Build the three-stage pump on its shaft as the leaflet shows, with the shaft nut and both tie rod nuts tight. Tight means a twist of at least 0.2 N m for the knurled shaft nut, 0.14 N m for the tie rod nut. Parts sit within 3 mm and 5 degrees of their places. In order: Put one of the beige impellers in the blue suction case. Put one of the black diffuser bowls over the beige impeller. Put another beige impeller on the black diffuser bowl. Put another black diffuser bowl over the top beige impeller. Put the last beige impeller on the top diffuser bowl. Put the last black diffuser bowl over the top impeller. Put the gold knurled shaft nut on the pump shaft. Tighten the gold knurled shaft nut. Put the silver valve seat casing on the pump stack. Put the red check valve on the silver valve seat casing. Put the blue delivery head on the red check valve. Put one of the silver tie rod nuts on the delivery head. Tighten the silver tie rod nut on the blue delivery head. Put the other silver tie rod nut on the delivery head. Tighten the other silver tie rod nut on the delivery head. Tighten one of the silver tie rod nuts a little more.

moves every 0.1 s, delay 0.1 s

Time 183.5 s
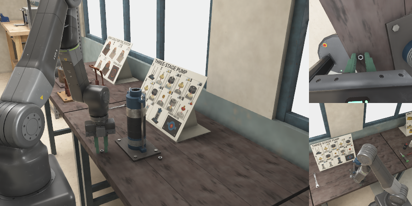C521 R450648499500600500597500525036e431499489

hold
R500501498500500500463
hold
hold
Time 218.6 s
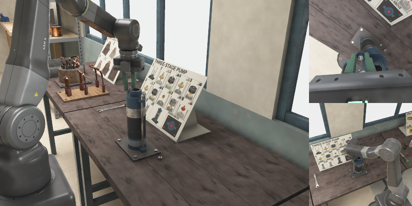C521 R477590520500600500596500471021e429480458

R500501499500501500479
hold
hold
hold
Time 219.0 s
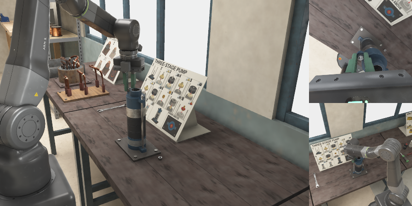C521 R478590520500600499595500470012e429480458

hold
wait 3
R500500499501521500500
R500500499501543500500
R500500499501550500500
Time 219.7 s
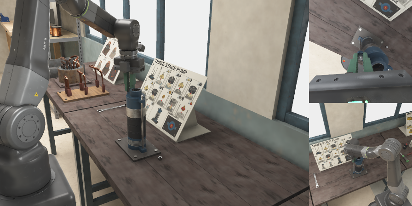C521 R478590520500600500581500441012e430480458

R499500499500551500500
R499500499500551500500
R499500499501551500500
R499500499501551500500
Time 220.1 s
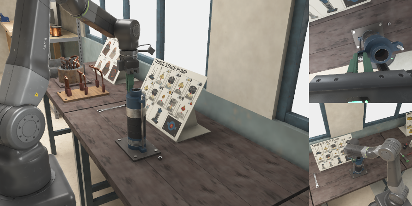C521 R478590520500600500515500401012e430480458

R499501499500551500500
R499501499500551500500
R499501499500551500500
R499501499501551500500
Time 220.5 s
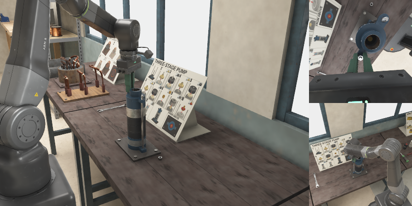C521 R478591520500600499441500419012e430480458

R499501500501551500500
R499501500500551500500
R499501500500551500500
R499501500501550500500
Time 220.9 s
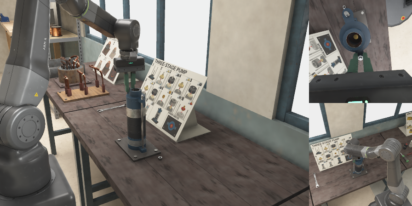C521 R478591520500600499401500485012e430480458

R499501499501547500500
R499501499501529500500
R500501499500510500500
hold
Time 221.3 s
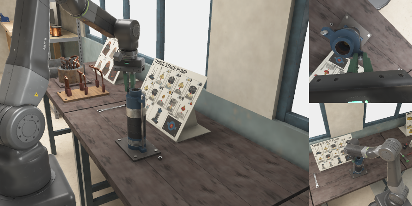C521 R477591520500600500405500530012e430480458

hold
R499501500501500500515
R499501500501500500509
R499501499500499500500
hold
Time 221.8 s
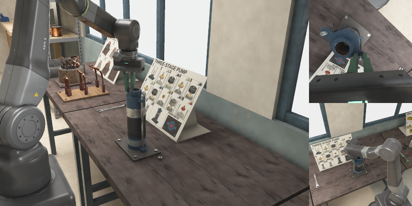C521 R477591520500600500405500530014e429480458

hold
hold
hold
R501500499
hold
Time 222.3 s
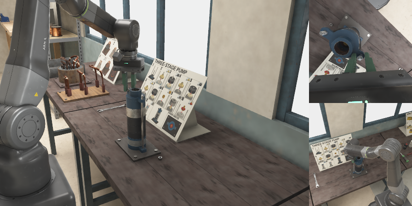C521 R477591520500600500404500530021e430480458

hold
hold
R500492498
R501483497
R504474495501498500500
